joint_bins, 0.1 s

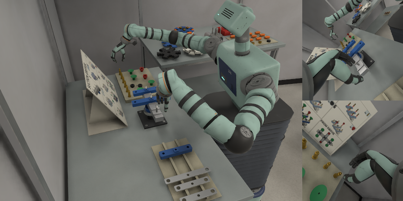R joints 62 75 -28 74 102 -83 26, 631 -449 105, 0 1 -100, 99 13 0, 30, tips 13 18 104, 18 60 105, 4 61 105. L joints 77 66 -36 106 139 -95 3, 482 149 161, 0 -1 -100, -11 99 -1, 43, tips 13 -11 105, 17 -67 106, 4 -67 106. Torso joints 179. Base. Camera 656 911 750, -13 -80 -58, -98 18 -3

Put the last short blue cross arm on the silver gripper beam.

128 128 128 128 128 128 128 93 128 128 128 128 128 128 128 128 128 117 140 135 130 135 127 117 137 128 128 128 128 128 128 128 128 128 128 128 128 128
